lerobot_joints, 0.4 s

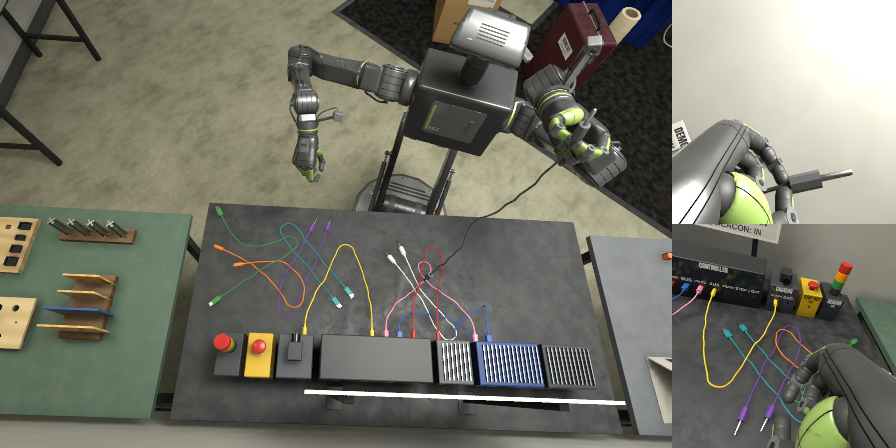R joints -46 74 67 129 91 -69 37, 362 -351 229, 3 38 -92, 100 -7 1, 4, tips 17 33 106, 18 61 108, 6 44 74, -10 40 66, -21 39 59. L joints 123 20 -60 88 19 -87 155, 513 87 793, 81 -45 37, -49 -87 0, 0, tips 17 -37 106, 19 -54 108, 6 -45 63, -10 -43 57, -22 -42 51. Torso joints 409. Base. Camera 949 -183 1258, -40 -7 -92, -29 96 6
{"right_j1.pos": -45.7, "right_j2.pos": 74.1, "right_j3.pos": 66.5, "right_j4.pos": 128.9, "right_j5.pos": 91.0, "right_j6.pos": -69.3, "right_j7.pos": 37.4, "right_grip.pos": 4, "right_thumb_x.pos": 17.2, "right_thumb_y.pos": 33.3, "right_thumb_z.pos": 106.4, "right_index_x.pos": 18.1, "right_index_y.pos": 60.9, "right_index_z.pos": 107.9, "right_middle_x.pos": 6.3, "right_middle_y.pos": 43.6, "right_middle_z.pos": 74.1, "right_ring_x.pos": -9.8, "right_ring_y.pos": 40.1, "right_ring_z.pos": 66.0, "right_little_x.pos": -21.5, "right_little_y.pos": 39.2, "right_little_z.pos": 59.4, "left_j1.pos": 123.0, "left_j2.pos": 20.2, "left_j3.pos": -59.6, "left_j4.pos": 87.8, "left_j5.pos": 18.5, "left_j6.pos": -87.1, "left_j7.pos": 155.4, "left_grip.pos": 0, "left_thumb_x.pos": 16.8, "left_thumb_y.pos": -37.5, "left_thumb_z.pos": 105.9, "left_index_x.pos": 19.2, "left_index_y.pos": -53.5, "left_index_z.pos": 107.9, "left_middle_x.pos": 6.5, "left_middle_y.pos": -45.3, "left_middle_z.pos": 63.4, "left_ring_x.pos": -10.1, "left_ring_y.pos": -43.0, "left_ring_z.pos": 56.7, "left_little_x.pos": -22.1, "left_little_y.pos": -41.6, "left_little_z.pos": 50.9, "t1.pos": 408.9, "forward.pos": 0.0, "left.pos": 0.0, "turn_left.pos": 0.0}

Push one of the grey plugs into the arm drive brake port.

{"right_j1.pos": -45.7, "right_j2.pos": 74.1, "right_j3.pos": 66.5, "right_j4.pos": 128.9, "right_j5.pos": 90.9, "right_j6.pos": -69.3, "right_j7.pos": 37.5, "right_grip.pos": 4, "right_thumb_x.pos": 17.2, "right_thumb_y.pos": 33.2, "right_thumb_z.pos": 106.4, "right_index_x.pos": 18.0, "right_index_y.pos": 61.0, "right_index_z.pos": 108.0, "right_middle_x.pos": 6.2, "right_middle_y.pos": 43.6, "right_middle_z.pos": 74.0, "right_ring_x.pos": -9.9, "right_ring_y.pos": 40.3, "right_ring_z.pos": 65.5, "right_little_x.pos": -21.3, "right_little_y.pos": 39.2, "right_little_z.pos": 59.5, "left_j1.pos": 123.0, "left_j2.pos": 20.3, "left_j3.pos": -59.6, "left_j4.pos": 87.8, "left_j5.pos": 18.5, "left_j6.pos": -87.1, "left_j7.pos": 155.4, "left_grip.pos": 0, "left_thumb_x.pos": 18.1, "left_thumb_y.pos": -42.4, "left_thumb_z.pos": 103.9, "left_index_x.pos": 20.0, "left_index_y.pos": -48.4, "left_index_z.pos": 105.0, "left_middle_x.pos": 6.5, "left_middle_y.pos": -45.4, "left_middle_z.pos": 62.7, "left_ring_x.pos": -10.4, "left_ring_y.pos": -43.5, "left_ring_z.pos": 56.2, "left_little_x.pos": -21.4, "left_little_y.pos": -40.8, "left_little_z.pos": 51.6, "t1.pos": 409.0, "forward.pos": -0.1, "left.pos": 0.3, "turn_left.pos": 0.0}
